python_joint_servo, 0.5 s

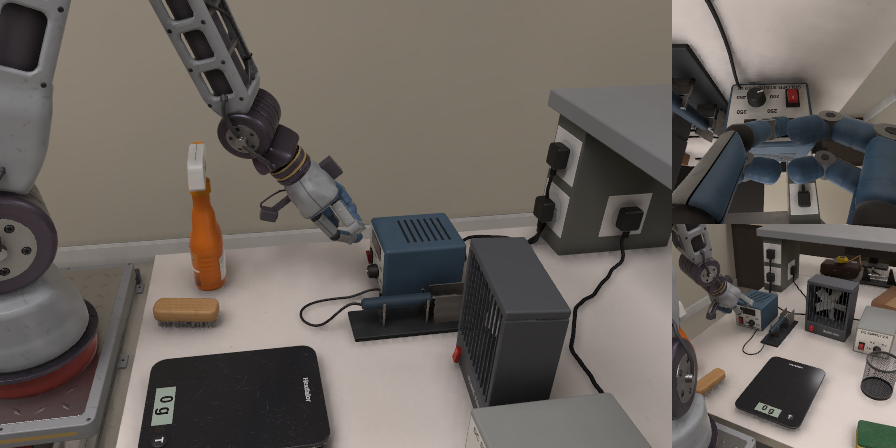R joints -24 16 141 44 -19 -114, 768 142 86, 62 3 -79, -2 100 2, 0, tips 1 0 146, 18 11 108, -18 11 108, -18 -11 108. Torso joints 341. Camera 608 -649 567, 14 86 -50, 99 -16 1
arm.servo_j([-0.414, 0.286, 2.467, 0.767, -0.329, -1.985])
arm.gripper.move(0.000)
arm.move_thumb(0.001, 0.000, 0.146)
arm.move_index(0.018, 0.011, 0.108)
arm.move_middle(-0.018, 0.011, 0.108)
arm.move_ring(-0.018, -0.011, 0.108)
torso.move(0.341)

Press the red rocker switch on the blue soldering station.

arm.servo_j([-0.446, 0.348, 2.454, 0.722, -0.372, -1.905])
